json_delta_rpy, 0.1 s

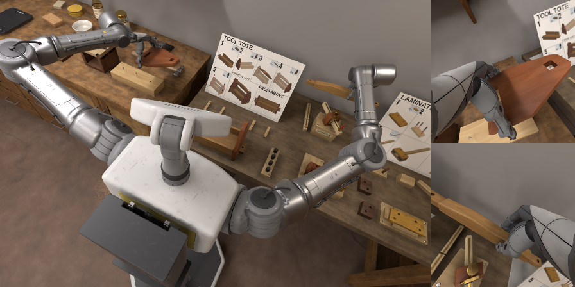R 858 -431 1069, 0 0 -100, 100 -1 0, 20, tips 16 33 134, 24 70 135, 7 70 135, -12 69 131. L 605 468 1048, 0 -30 -95, -100 -1 0, 104, tips 7 21 127, 25 -124 126, 7 -125 126, -11 -125 124. Base. Camera -152 -150 1815, 52 16 -84, 43 -90 10

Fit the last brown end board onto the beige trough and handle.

{"right": {"position": {"x": -1.8, "y": 0.0, "z": 1.3}, "grip": 0.05, "thumb": {"thumb_x": -1.0, "thumb_y": 0.0, "thumb_z": 0.0}}, "left": {"position": {"x": -1.7, "y": -0.1, "z": 1.0}, "rotation": {"roll": 0.0, "pitch": -0.2, "yaw": 0.0}, "index": {"index_x": -1.0, "index_y": -1.2, "index_z": 0.0}}, "base": {"forward": -25.4, "left": 0.0, "turn_left": 0.0}}
